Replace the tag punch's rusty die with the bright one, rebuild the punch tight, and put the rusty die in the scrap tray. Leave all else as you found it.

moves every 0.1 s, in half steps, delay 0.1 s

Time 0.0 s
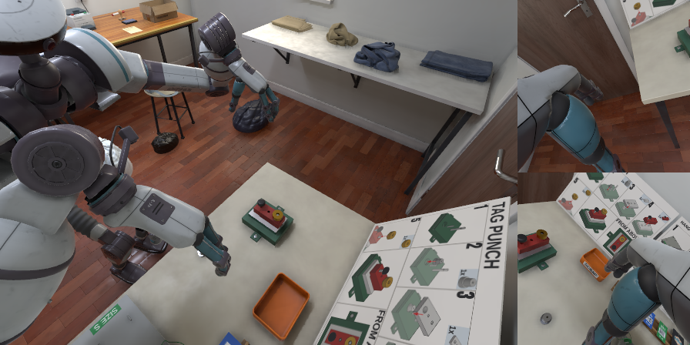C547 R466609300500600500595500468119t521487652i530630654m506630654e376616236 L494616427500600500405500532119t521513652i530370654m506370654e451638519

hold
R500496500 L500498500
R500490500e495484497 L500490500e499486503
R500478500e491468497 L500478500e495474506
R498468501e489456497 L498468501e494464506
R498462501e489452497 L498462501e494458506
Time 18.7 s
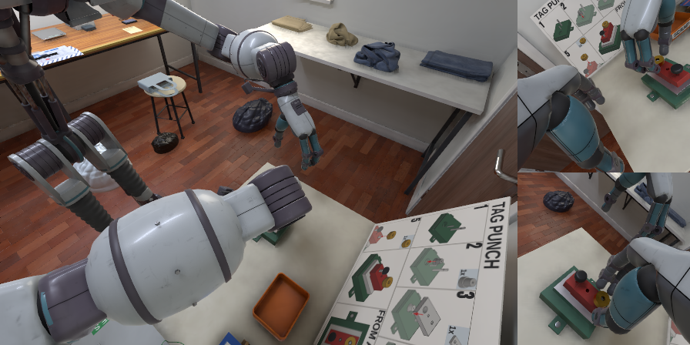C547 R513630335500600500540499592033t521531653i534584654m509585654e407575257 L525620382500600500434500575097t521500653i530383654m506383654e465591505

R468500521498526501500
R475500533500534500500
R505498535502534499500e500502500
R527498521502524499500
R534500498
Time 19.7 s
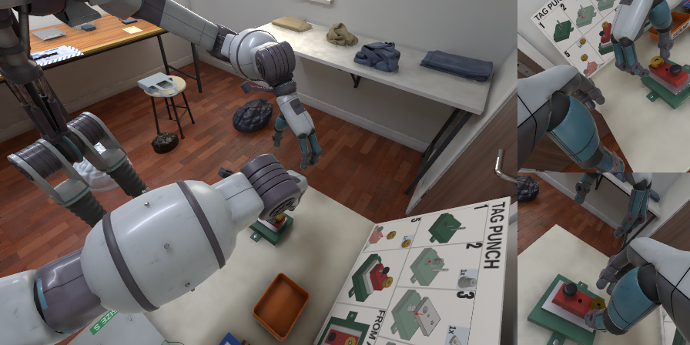C547 R517630336500600500563500578040t526524654i533584654m509585655e407575257 L524620382500600500434500575097t521500653i530383654m506383654e465591505

R478502451t498505499
R458498460t502500500e457492467
R457498493t503498501
R464500518
R461504526t501499500i501490499
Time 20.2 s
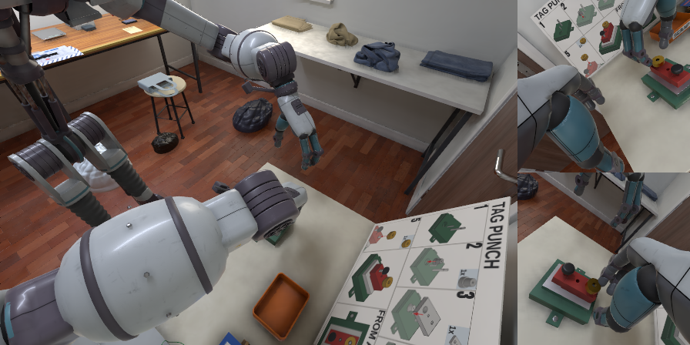C547 R514630328501600500563499578036t520533653i533593655m509585655e401574252 L525620382500600500434500575097t521500653i530383654m506383654e465590505

R462500522i501486499
R462498522i500486498m500497499
R483500534i499490498m500491497
R516502550i499500500m500487497
R540500539i500504501m500489497
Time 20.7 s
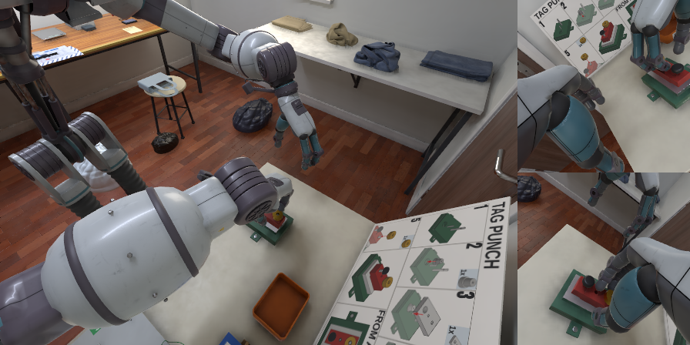C547 R507630336501600500562500578033t521532653i534579654m509591656e398575252 L525621382500600500434500575097t521500653i530383654m506383654e465590505

R542500510i500505501m500498499e532494518
R534502483m500502500e519490507
R532500474m500503501
R534502474t492506499
R536504477t492509499
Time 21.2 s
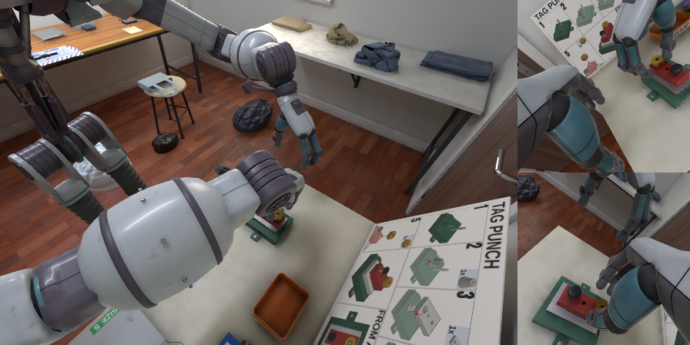C547 R515630338500600500563501578038t527525654i534584655m509583654e406574256 L525620382500600500434500575097t521500653i530383654m506383654e465590505

R513504466t495510498
R475502450t499504499
R455498459t502499500
R456496491
R464500518
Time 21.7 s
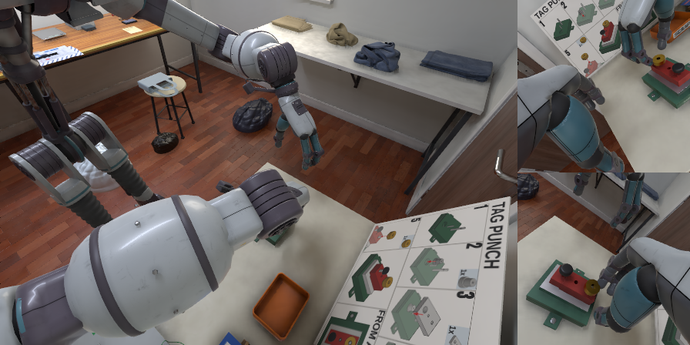C547 R515630328501600500562500578033t520534653i533590656m509584654e401574253 L525621382500600500434500575097t521500653i530383654m506383654e465590505

R464502527t501499500i501487498e490498492
R465502525i500483497
R464500523i499485497
R483502536i499489497m501492498
R516502550i500499500m501488497
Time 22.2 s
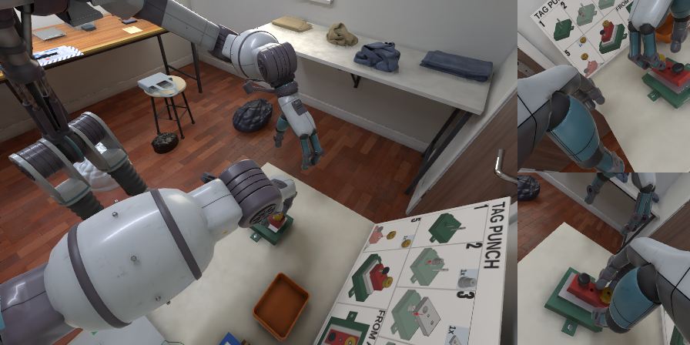C547 R508630334501600500563500578035t521532653i534581654m508594656e398575251 L525621382500600500434500575097t521500653i530383654m506383654e465591505

R538500540i500505501m501489497
R542500510i500506502m500498500
R534502483m500502501
R531500473t496502500
R534500474t492505499
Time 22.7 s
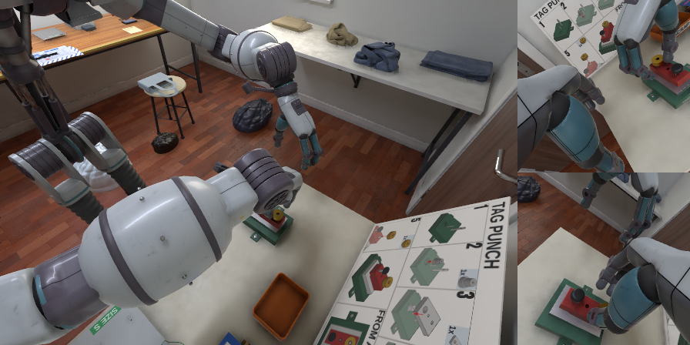C547 R514630339499600500562501578036t528527654i534584655m509582654e405575256 L525621382500600500434500575097t521500653i530383654m506383654e465591505

R536502477t491508499e516490506
R514502467t494509499
R478500451t498505499
R456500461t502500500
R457498493t503498500
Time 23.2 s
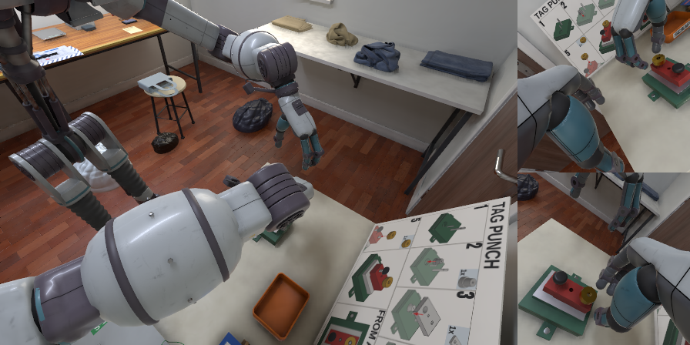C547 R518630331500600500562500578030t518534653i534584655m509584654e404574254 L526621382500600500434500575097t521500653i530383654m506383654e465591505

R464502518
R463502525i500488498
R463500521i500485497
R462500522i499486497
R467502515i499490498m501491498
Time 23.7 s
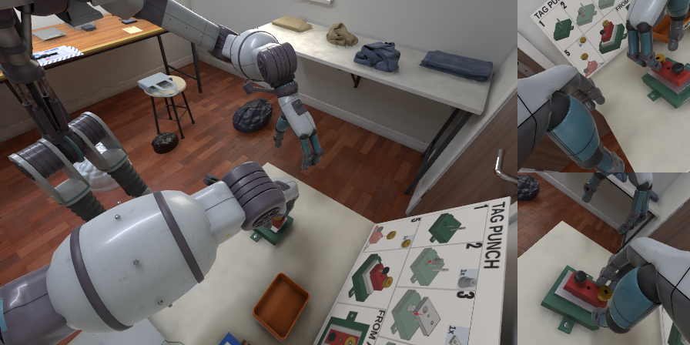C547 R509630333501600500563500578037t521532653i534587655m508592656e399575251 L525621382500600500434500575097t521500653i530383654m506383654e465591505

Ri500500501m500487497
Ri500505501m499486496
Ri500506501m499485496
Ri500505501m498484495
Ri500503501m498484495
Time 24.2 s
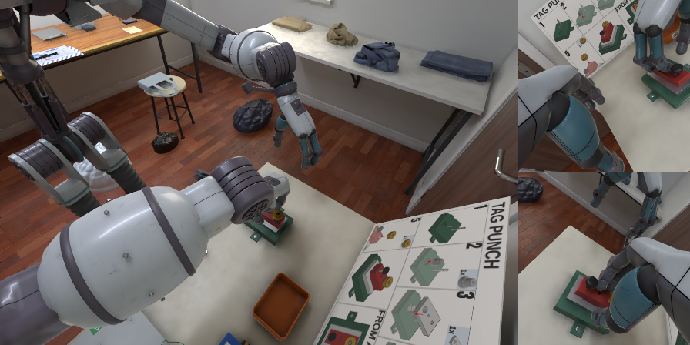C547 R505630336501600500562500579035t521532653i533583654m510591656e397575251 L525621382500600500434500575097t521500653i530383654m506383654e465591505

R510502507i500501500m498484495
R530502533i500499500m499483495e539498524
R544502535m499485495
R543498513m499493497
R534500489m500507502
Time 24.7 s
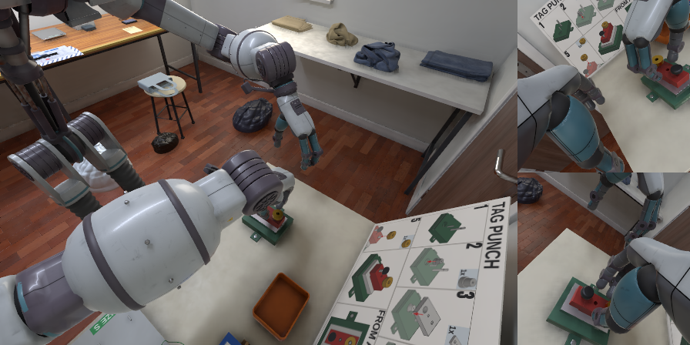C547 R510630340500600500562500579027t521532653i533585655m509574651e403575255 L525620381500600500434500575097t521500653i530383654m506383654e465591505

R532498474t498502500m501511504
R536498473t493504500
R539500476t491507499m500504502
R520502471t493509499
R484502455t498506499m500501500
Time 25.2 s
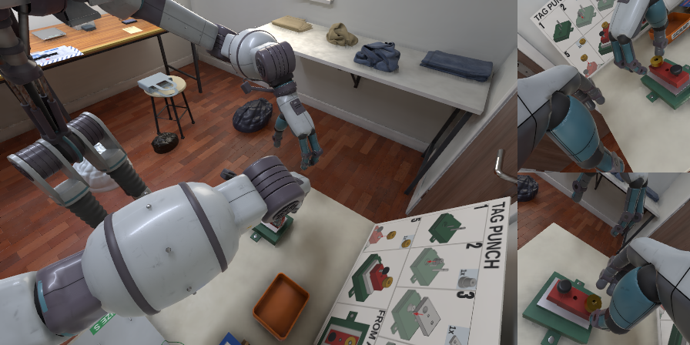C547 R518630335500600500562500578035t521529654i533584655m509583654e407575257 L525620381500600500434500575097t521500653i530383654m506383654e465591505

R459500457t501500500
R457498487t503498500
R463498515e483496486
R462502528i501490498
R463500525i501486498
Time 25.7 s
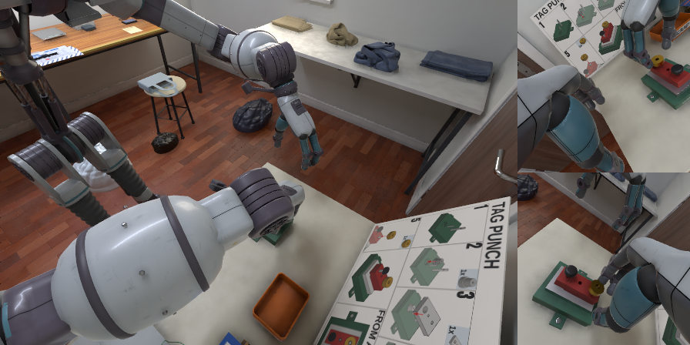C547 R512630330501600500563499578037t521532653i533595656m509584654e400574252 L525621382500600500434500575097t521500653i530383654m506383654e465591505

R462500524i499486498
R477502532i499491498m501493499
R511502550i499500500m501489498
R538500544i500504501m500490497
R542502516i500505501m500497499
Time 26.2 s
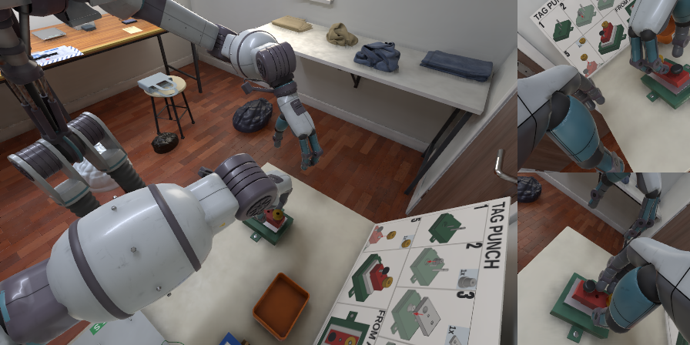C547 R508630338501600500563500578030t521532653i533579654m509585655e401576253 L524620381500600500434500575097t521500653i530383654m506383654e465591505

R535502486m500501500
R530500475m500503501
R533500472t492504499e513490505
R540502471t490508498
R522502466t491511498
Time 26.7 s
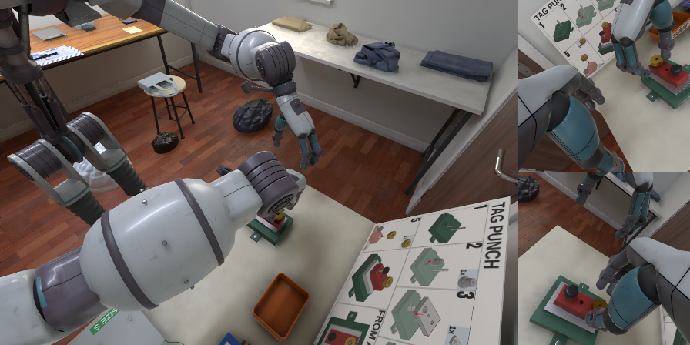C547 R516630337500600500563500578040t527524654i533584655m509584654e406575257 L524620382500600500434500575097t521500653i530383654m506383654e465591505

R485504452
R459500453t501501500
R455496483t503498501
R462498513
R464502527i501489498
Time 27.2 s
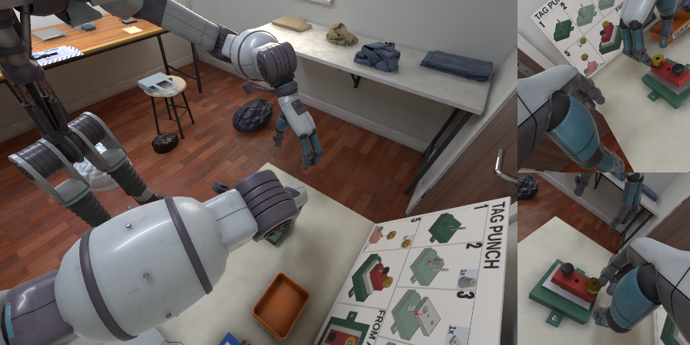C547 R514629328501600500563499578036t520533653i533594656m509585655e401574252 L525620382500600500434500575097t521500653i530383654m506383654e465591505

R463502525i501484498
R462502524i500484498e488498492
R477504532i499488498m501493499e506498504
R512504547i499498499m500488497
R538502544i500504501m500488497
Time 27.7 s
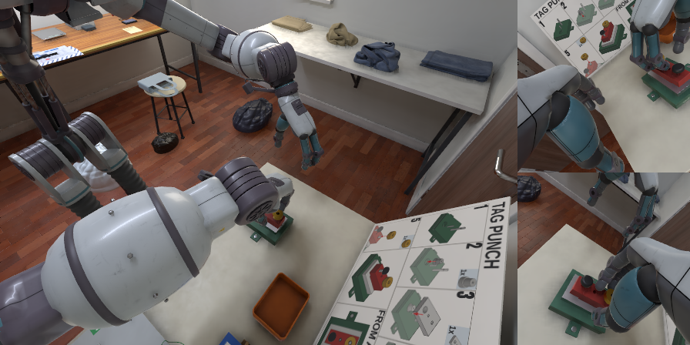C547 R507630335501600500562500578033t521532653i534579654m509592656e398575251 L525621382500600500434500575097t521500653i530383654m506383654e465590505

R543498518i500505501m500496499
R536498488i500504501m500501501
R530498475m500503501
R533500472t492506498
R537502475t491509498
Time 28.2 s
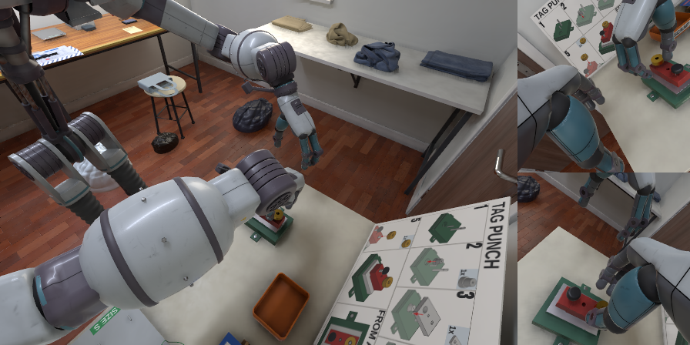C547 R515630338500600500563500578039t528525655i534584655m509583655e406575256 L525620382500600500434500575097t521500653i530383654m506383654e465590505

R519502469t494510498
R483500453
R460498455t501500501e455492463
R456498485t502498501
R463500515i500497499
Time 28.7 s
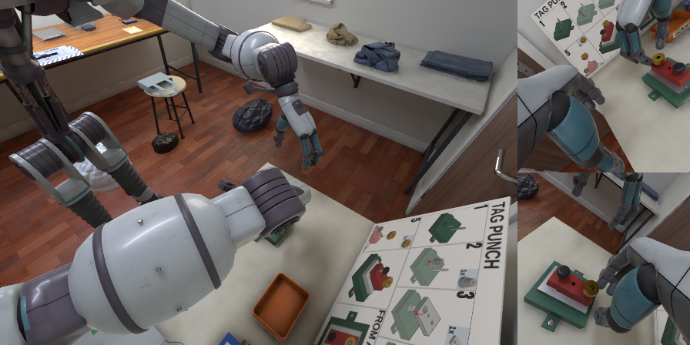C547 R516630329500600500562500578032t519534653i534587655m509584655e402574253 L525621382500600500434500575097t521500653i530383654m506383654e465591505

R462504528t502499500i501489498
R463502525t501499500i500485498
R462502522i499485498
R477504532i499489498m501493498
R511504550i500498499m500488497
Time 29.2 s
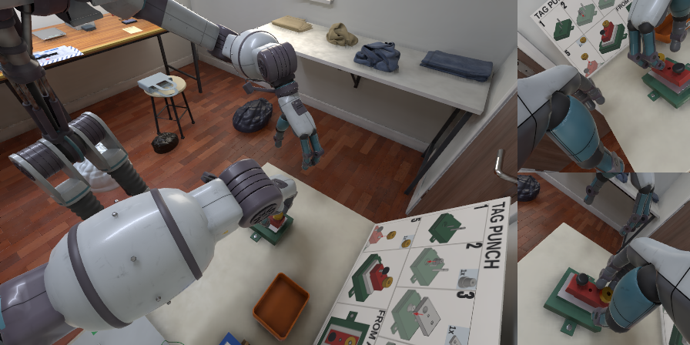C547 R508629334501600500563500578036t521532653i534582654m509594657e398575251 L525621382500600500434500575097t521500653i530383654m506383654e465591505

R538500544i500504501m500489497
R541500519i500505501m500497499
R534502489i500504501m500501501e519490509
R530500475m500503501
R534498469t492505499
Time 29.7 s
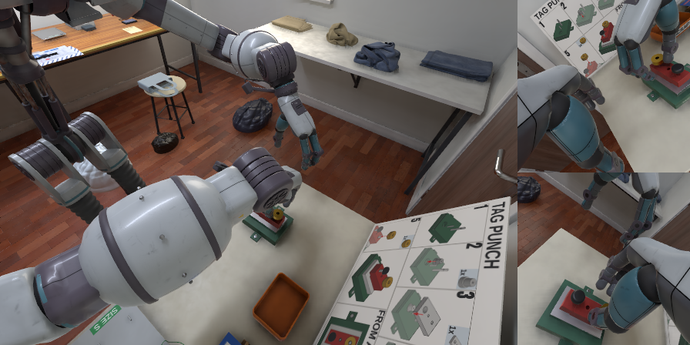C547 R513630340499600500562501578035t528527654i534583655m509582654e405576256 L525621382500600500434500575097t521500653i530383654m506383654e465591505

R538502472t491509498
R519504469t494510498
R482504455t499504499
R459500457t502499500
R458498484
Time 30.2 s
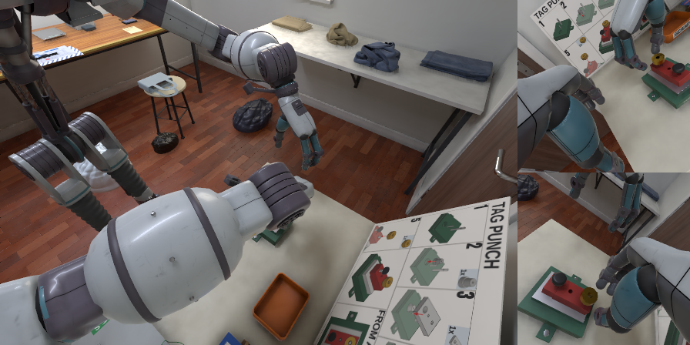C547 R518630331500600500562500578030t518534653i534584655m509585655e405575255 L526621382500600500434500575097t521500653i530383654m506383654e465591505

R464502512t502498501
R466506522i500490498
R467504519i499486498e487498491
R463502521i498486498e489496490
R476502520i498490498m500492498
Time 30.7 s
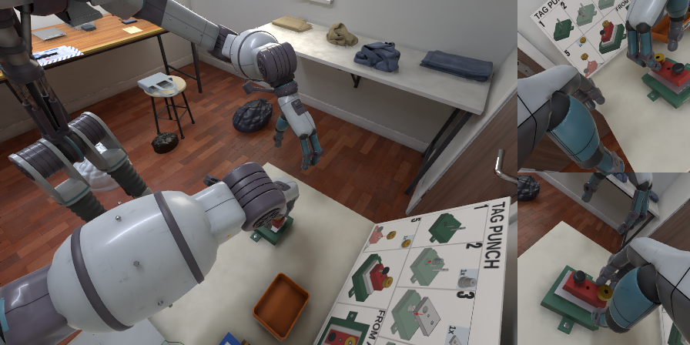C547 R510630333501600500563499578038t521531653i535588655m509591656e399575252 L525621382500600500434500575097t521500653i530383654m506383654e465591505

R509504516i500499500m500488498
R534502507i501504501m500488498
R538502496i501505501m500490497
R525500491
R510498493m499497499
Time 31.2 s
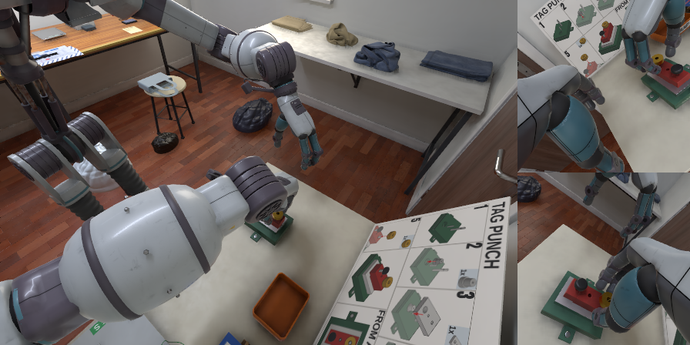C547 R512630336500600500562500578031t521531654i534583655m509582654e402575254 L525621382500600500434500575097t521500653i530383654m506383654e465591505

Rm500503501
Rm500505502
hold
hold
hold
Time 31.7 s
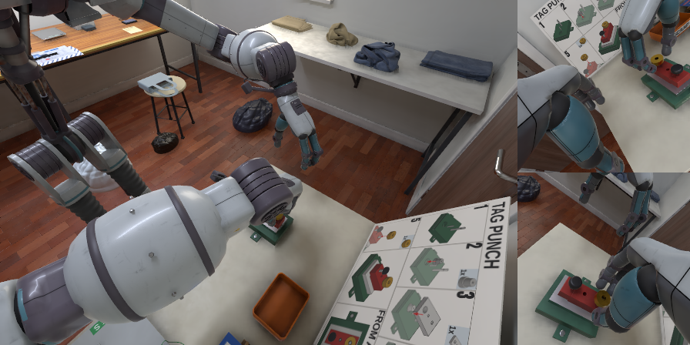C547 R513630335500600500562500578032t521531654i534584655m509584655e403575254 L525620382500600500434500575097t521500653i530383654m506383654e465591505

hold
R500500500
hold
hold
Rt500503500i500498500m500498500
Rt500506500i500495500m500494500
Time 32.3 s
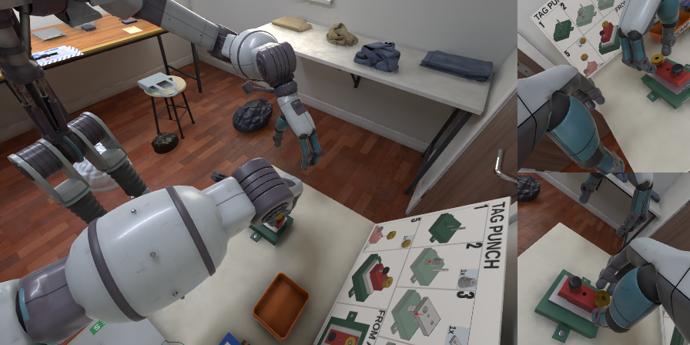C547 R513630335500600500562500578032t521531654i534584655m509584655e403575254 L525621382500600500434500575097t521500653i530383654m506383654e465591505

Rt500506500i500495500
Rt500506500i500495500m500494500
Rt500501500i500495500m500494500
Ri500499500m500494500
Rt500503499i499498499m500499499
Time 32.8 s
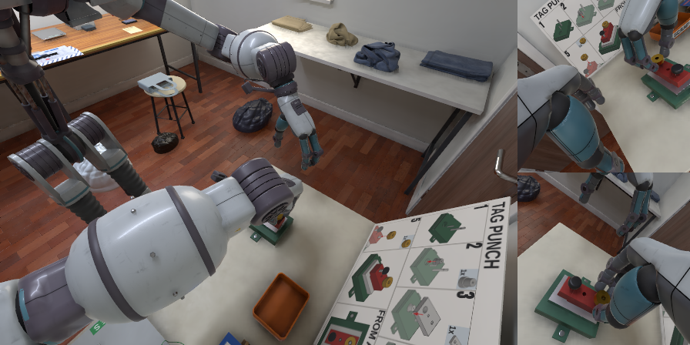C547 R513630335500600500562500578020t521536654i534578655m509575655e403575254 L525620382500600500434500575097t521500653i530383654m506383654e465591505

Rt501510497i499495498m500498498
Rt501516496i499493498m499495497
Ri499493498
R501500502500498500500
R503500501500486500500i499492498m500494498
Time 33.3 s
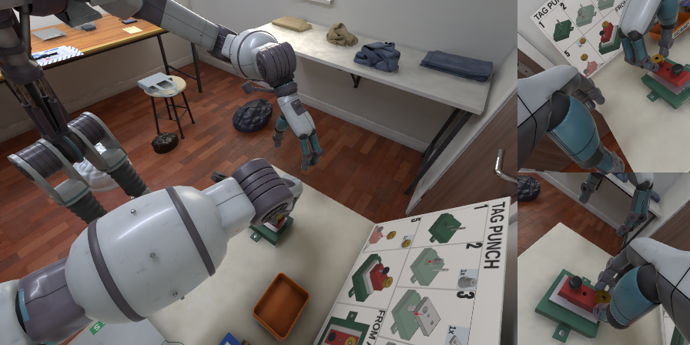C547 R513630335500600500562500578017t521539653i534578655m509575654e403575254 L525620382500600500434500575097t521500653i530383654m506383654e465591505

R503498501500474500500t502514496
R502496499500468500500t502516496i498491498
R502496499500466500500t501518494i498491497m500494497
R501492502501466502500t499518494i498490497
R501488502501466502500m500494497
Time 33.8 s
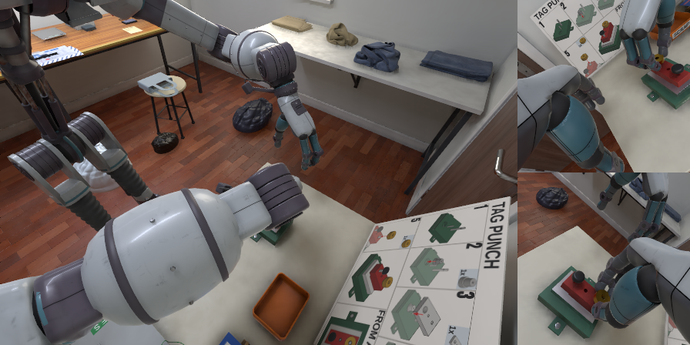C547 R513630334500600500541500591016t524539653i534578655m509573654e406575256 L525621382500600500434500575097t521500653i530383654m506383654e465591505

R501482502500466500500
R499476503500466500500e528482514
R498480501500478500500e521482508
R502480499
R501484497
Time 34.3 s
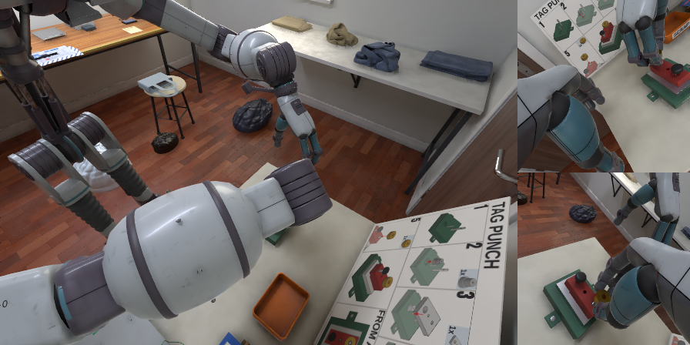C547 R513625335501600500518500598016t522540653i534578655m509575654e412572259 L525620382500600500434500575097t521500653i530383654m506383654e465591505

R499486498
hold
hold
Rt499516495m500492497
hold
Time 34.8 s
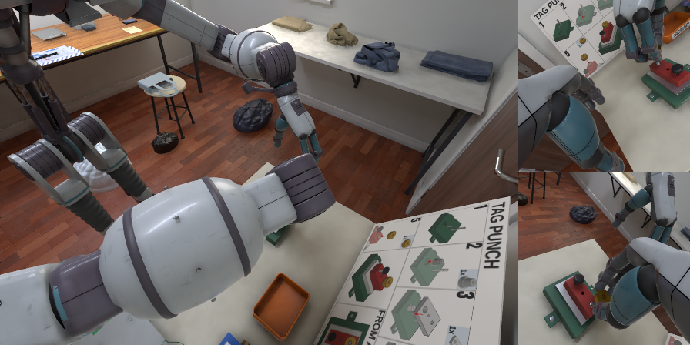C547 R513623335500600500518500598016t522540653i534578655m509575654e412571259 L525621382500600500434500575097t521500653i530383654m506383654e465591505

hold
hold
R500498500
R498498501
hold
hold
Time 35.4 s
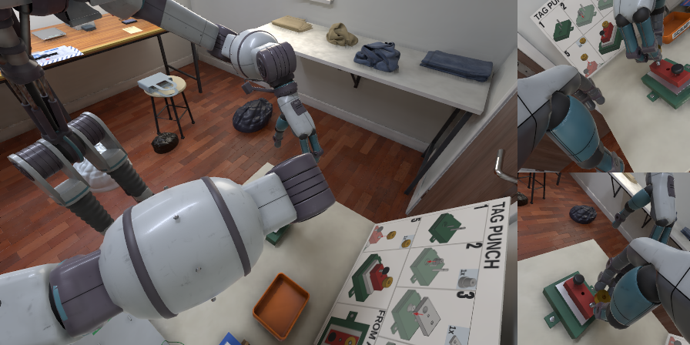C547 R513623335500600500518500598016t522540653i534578655m509575654e412571259 L525621382500600500434500575097t521500653i530383654m506383654e465591505

hold
R491492491500504500500
R480488476500512500500
R458492451500522500500
R436502432501532502500
R424510418501540502500e386494427
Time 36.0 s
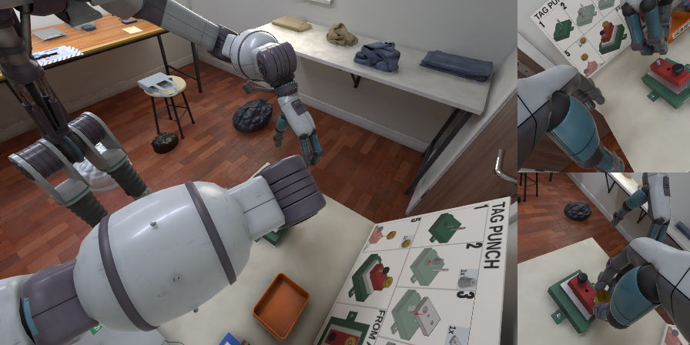C547 R509621330500600500526500597016t521540653i534578655m509575654e406570254 L525621382500600500434500575097t521500653i530383654m506383654e465590505

R422512415500542500500e378488430
R427520421500540500500e382490444
R436530432500534500500e396496459
R458558455501522502500e430510481
R479582479501512502500e464526499
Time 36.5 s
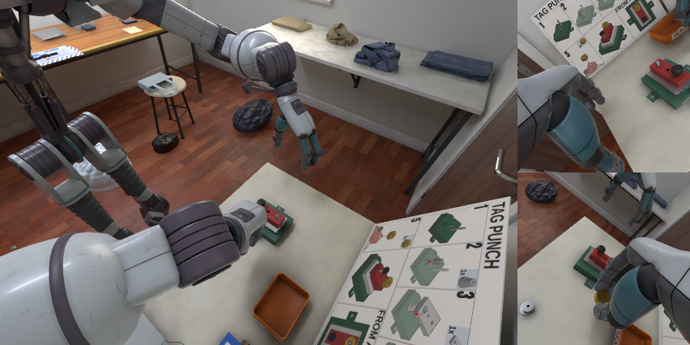C547 R490626310500600500558500582016t521540653i534577655m509575654e376569238 L525620382500600500434500575097t521500653i530383654m506383654e465590505

R494584496e486530508
R502566499 L501500497
R501542502 L494496483500498500500
R496530502499500498500t500512497i498492498m499493498 L484498464500496500500
R497514499t500504499i499497499m500498499 L473498435499492498500
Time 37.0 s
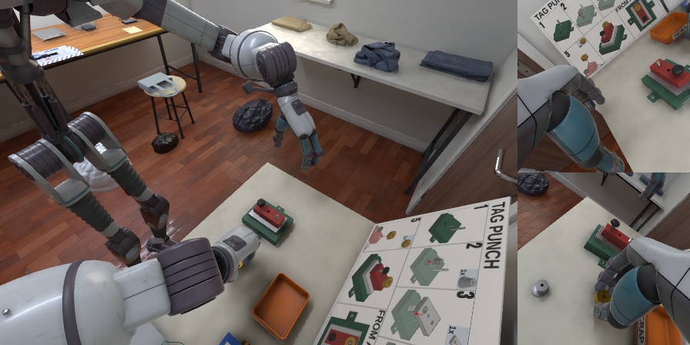C547 R487643307499600500562500578016t521540653i534577655m509575654e372575240 L525620380500600500433500574097t521500653i530383654m506383654e465591504

Rt500499500i500501500m501500500 L464496411498490496500
Rm501501500 L456496397499488498500
Ri500501500m500501500 L454494393499488498500
Rt500500499i500501500m500501500 L456492393498488496500
R500498500t500498500i500503500m500503500 L458496398498488496500
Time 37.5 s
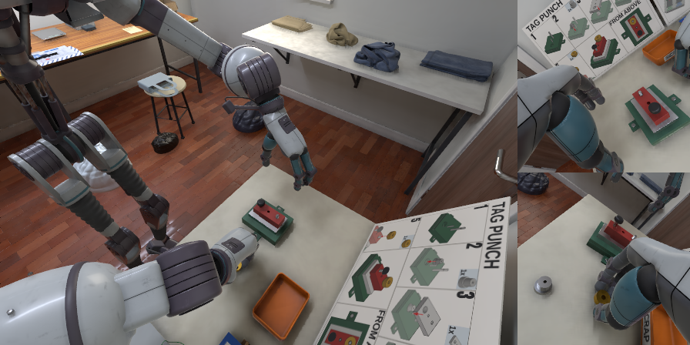C547 R487645307500600500562500578020t522538653i535579655m509577655e371575240 L515619358501600499427502568097t521500653i530383654m506383654e469602483

R500486500t500493500i499507500m500509500 L464508415499490498500
R498470501t500490500i499510499m500512499 L472524438499494498500e498522442
R498448501t500489500i499510499m500511499 L487532466
R498436501500504500500i500506500m500507500 L495532489
R498434495500520500500 L499520498
